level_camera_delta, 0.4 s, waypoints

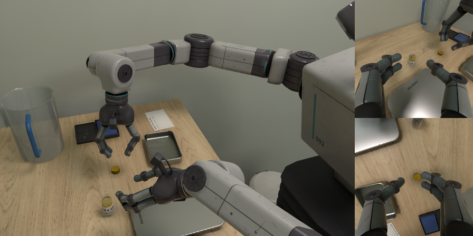R -171 586 716, -6 98 -18, -99 -8 -7, 34, tips 0 -28 145, 12 23 146, -12 23 146. L -109 559 546, -82 45 36, 40 0 92, 52, tips 0 35 145, 12 -33 146, -12 -33 146. Camera 676, 0 55 83, 100 0 0

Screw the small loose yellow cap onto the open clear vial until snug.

R490526521519485494502t500501500i500503501m500503501 L475558510505499511503t500501500i500498500m500498500
